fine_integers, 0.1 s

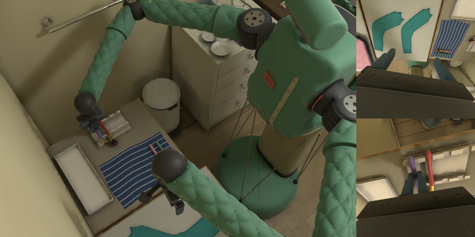R 783 -413 846, 0 0 -100, -100 -5 0, 11. L 729 148 1214, 0 1 -100, -9 -100 -1, 101. Base. Camera 907 455 2224, -29 -44 -85, -84 55 0
78253,-41302,84648,-22804,21589,-62,1139,72864,14832,121354,-31320,1444,64,10093,0,0,0

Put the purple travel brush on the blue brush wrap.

77798,-40232,86246,-22809,21589,-34,908,71840,14102,119271,-31252,2874,23,9947,15,3,3
